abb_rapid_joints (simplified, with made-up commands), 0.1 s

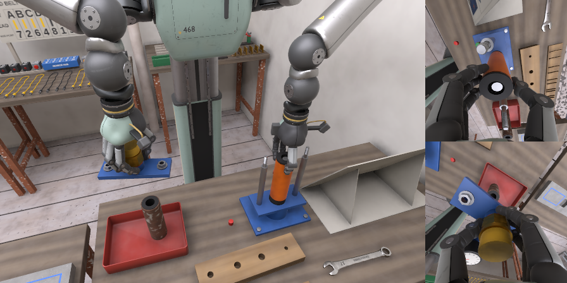R joints 124 46 -130 119 -71 16 -144, 453 -274 339, -7 -4 -100, 51 -86 0, 37, tips 0 -30 145, 23 9 147, 0 25 146, -23 16 146. L joints 107 26 -126 111 -59 5 -25, 473 132 241, -1 0 -100, 95 -30 -1, 47, tips 0 33 145, 23 -21 146, 0 -31 147, -23 -22 147. Torso joints 853. Base. Camera 917 -200 734, -76 20 -62, 27 96 -3
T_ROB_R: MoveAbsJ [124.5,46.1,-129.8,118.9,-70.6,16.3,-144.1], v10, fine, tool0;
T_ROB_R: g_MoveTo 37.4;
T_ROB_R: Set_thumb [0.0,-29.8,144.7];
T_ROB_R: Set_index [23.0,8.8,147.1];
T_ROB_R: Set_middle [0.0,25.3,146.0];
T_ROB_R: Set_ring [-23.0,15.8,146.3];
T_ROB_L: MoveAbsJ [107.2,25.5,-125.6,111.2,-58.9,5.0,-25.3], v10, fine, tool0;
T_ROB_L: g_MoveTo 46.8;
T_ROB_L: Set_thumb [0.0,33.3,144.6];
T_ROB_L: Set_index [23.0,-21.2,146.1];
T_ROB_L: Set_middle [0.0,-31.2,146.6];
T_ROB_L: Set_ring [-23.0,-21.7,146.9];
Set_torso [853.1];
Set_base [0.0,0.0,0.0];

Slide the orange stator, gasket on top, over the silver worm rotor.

T_ROB_R: MoveAbsJ [124.9,46.1,-129.6,118.8,-71.1,17.2,-144.3], v30, fine, tool0;
T_ROB_R: g_MoveTo 22.7;
T_ROB_R: Set_thumb [0.0,-8.9,137.7];
T_ROB_R: Set_index [23.0,1.0,144.2];
T_ROB_R: Set_middle [0.0,11.2,141.8];
T_ROB_R: Set_ring [-23.0,3.6,141.1];
T_ROB_L: MoveAbsJ [107.1,25.5,-125.6,111.2,-58.8,4.9,-25.3], v30, fine, tool0;
T_ROB_L: g_MoveTo 32.2;
T_ROB_L: Set_thumb [0.0,9.4,137.6];
T_ROB_L: Set_index [23.0,-10.4,142.3];
T_ROB_L: Set_middle [0.0,-17.7,143.6];
T_ROB_L: Set_ring [-23.0,-6.1,141.7];
